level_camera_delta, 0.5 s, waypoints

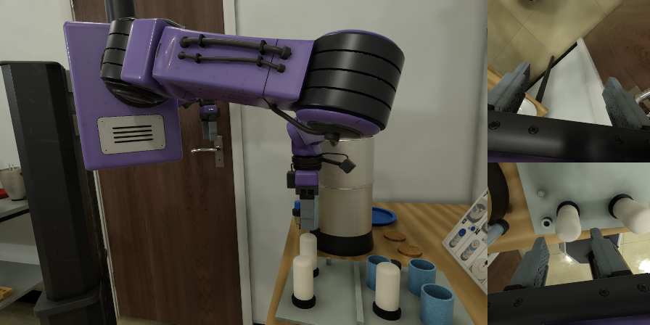R 138 254 622, -1 100 0, -25 -1 -97, 54. L -140 86 1110, 0 100 0, -37 0 93, 94. Base. Camera 398, -1 17 98, 100 6 0

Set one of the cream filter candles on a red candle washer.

R499544501501500499500 L500500500 B500500500
